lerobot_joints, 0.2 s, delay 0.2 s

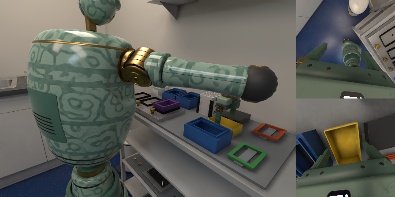R joints 45 86 -44 107 116 -100 -15, 392 -482 61, 0 0 -100, 92 -40 0, 102. L joints 134 75 -109 123 147 -121 106, 380 345 219, 0 0 -100, 29 -96 0, 110. Torso joints 306. Base. Camera -361 -533 400, 80 50 -33, 53 -85 1
{"right_j1.pos": 45.1, "right_j2.pos": 86.4, "right_j3.pos": -44.5, "right_j4.pos": 107.2, "right_j5.pos": 116.0, "right_j6.pos": -100.3, "right_j7.pos": -15.5, "right_grip.pos": 93, "left_j1.pos": 134.1, "left_j2.pos": 74.8, "left_j3.pos": -109.4, "left_j4.pos": 122.9, "left_j5.pos": 146.9, "left_j6.pos": -120.9, "left_j7.pos": 105.7, "left_grip.pos": 100, "t1.pos": 305.8, "forward.pos": 0.0, "left.pos": 0.0, "turn_left.pos": 0.0}

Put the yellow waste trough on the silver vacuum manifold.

{"right_j1.pos": 43.7, "right_j2.pos": 85.8, "right_j3.pos": -45.3, "right_j4.pos": 106.6, "right_j5.pos": 113.6, "right_j6.pos": -97.6, "right_j7.pos": -16.7, "right_grip.pos": 93, "left_j1.pos": 134.1, "left_j2.pos": 74.8, "left_j3.pos": -109.4, "left_j4.pos": 122.9, "left_j5.pos": 146.9, "left_j6.pos": -120.9, "left_j7.pos": 105.7, "left_grip.pos": 100, "t1.pos": 305.8, "forward.pos": -0.1, "left.pos": 0.0, "turn_left.pos": 0.0}
